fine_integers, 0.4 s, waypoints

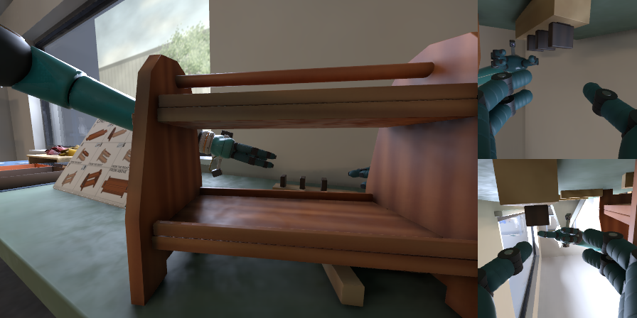R 579 -155 88, 8 98 -17, -100 8 1, 52, tips 0 -35 146, 12 34 146, -12 34 147. L 612 60 120, 30 -91 -27, 95 31 1, 52, tips 0 35 146, 12 -34 147, -12 -34 147. Base. Head 14 6. Camera 177 23 162, 96 25 -10, 25 -97 0
57866,-15542,8849,-12713,13824,10731,5163,0,-3497,14565,1151,3364,14645,-1151,3388,14651,61160,6013,11961,11379,15650,-8549,5215,0,3548,14564,1151,-3373,14661,-1152,-3381,14659,0,0,0,2507,1001

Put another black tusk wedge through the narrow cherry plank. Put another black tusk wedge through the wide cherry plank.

59344,-13516,8009,-12610,14457,10127,5215,0,-3549,14586,1152,3399,14650,-1152,3423,14656,62237,2778,10111,13867,14980,-9916,5299,0,3588,14604,1152,-3441,14698,-1151,-3426,14696,2,1,-1,2504,1001
